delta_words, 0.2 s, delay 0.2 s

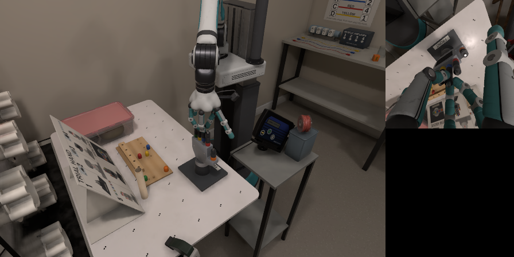R 24 498 675, -2 100 1, -78 -1 -62, 11, tips 0 -13 145, 100 -33 140, 7 10 146, -9 12 146, -89 -29 145. Base. Camera 743, -2 60 80, 100 3 0

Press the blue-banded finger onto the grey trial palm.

R down 10 close 2t500526480i500500500m485480482r515478482l500500500 B500500500
